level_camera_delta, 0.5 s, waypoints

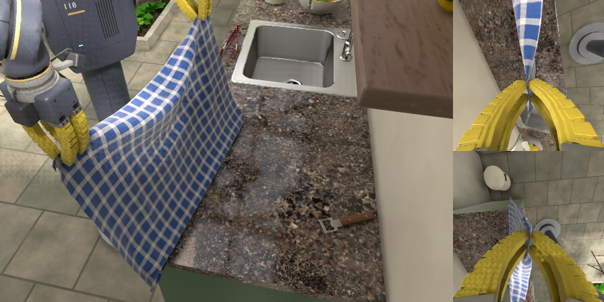R -276 451 415, 0 100 1, -93 0 38, 1. L -68 448 919, 32 94 -14, -87 35 35, 1. Camera 837, 0 73 68, 100 0 0

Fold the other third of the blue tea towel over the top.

R403471495501504501500 L424470485497505494499
